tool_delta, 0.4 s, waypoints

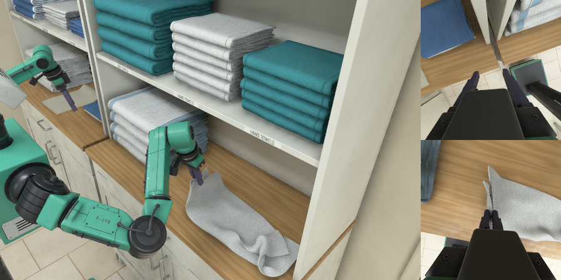R -38 710 838, 19 95 24, 79 0 -61, 7. L -572 626 1222, 23 97 12, 48 -1 -88, 55. Camera 810, 0 55 84, 100 0 0

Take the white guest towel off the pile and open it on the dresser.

R489429530497504507501 L500500500
